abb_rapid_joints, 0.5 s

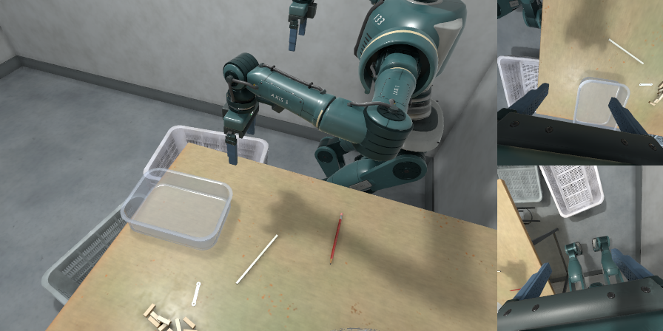R joints 101 11 -75 102 -76 104 -86, 352 21 320, 0 0 -100, 0 -100 0, 110. L joints 1 97 5 105 98 -94 15, 363 477 241, 0 0 -100, 0 100 0, 110. Torso joints 332. Camera 136 1029 804, 24 -64 -73, -93 -36 1
T_ROB_R: MoveAbsJ [100.8,11.0,-74.9,101.5,-75.8,104.4,-86.2], vmax, fine, tool0;
T_ROB_R: g_MoveTo 110.0;
T_ROB_L: MoveAbsJ [1.2,96.9,4.7,104.8,98.2,-94.0,15.3], vmax, fine, tool0;
T_ROB_L: g_MoveTo 110.0;
Set_torso [331.7];

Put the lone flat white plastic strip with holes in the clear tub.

T_ROB_R: MoveAbsJ [101.1,10.8,-74.4,101.1,-75.4,104.9,-86.2], vmax, fine, tool0;
T_ROB_L: MoveAbsJ [1.5,97.3,4.8,104.7,98.7,-94.1,15.3], vmax, fine, tool0;
Set_torso [275.0];
